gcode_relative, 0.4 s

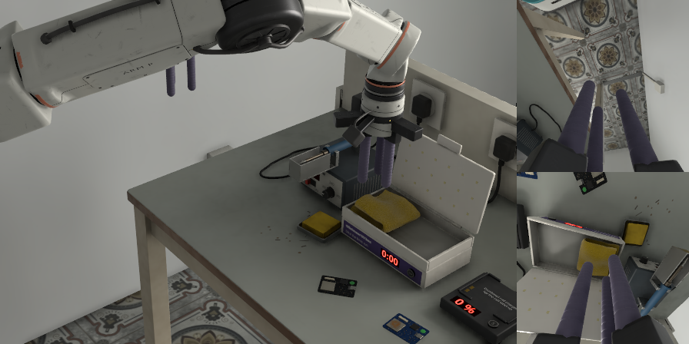R 705 -347 133, 0 0 -100, -88 47 0, 30. L 647 173 113, 0 0 -100, 7 100 0, 40. Camera -214 -1190 919, 52 66 -54, 79 -62 1

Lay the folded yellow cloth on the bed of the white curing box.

T1 G91 G1 X10.5 Y-8.6 Z-15.7 A0.1 B0.2 C23.9 S29.8
